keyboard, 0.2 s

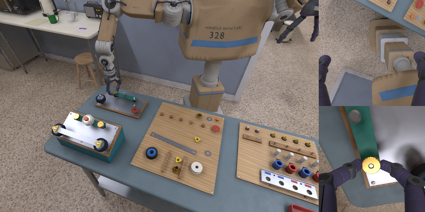R -285 722 840, 0 100 0, -58 0 -81, 22, tips 0 -21 145, 0 18 146. L 574 312 702, 0 100 0, -99 0 -11, 126, tips 0 75 146, 0 -74 147. Base. Camera 1653, 0 71 70, 100 0 0

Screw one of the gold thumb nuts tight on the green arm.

R> e5 x15
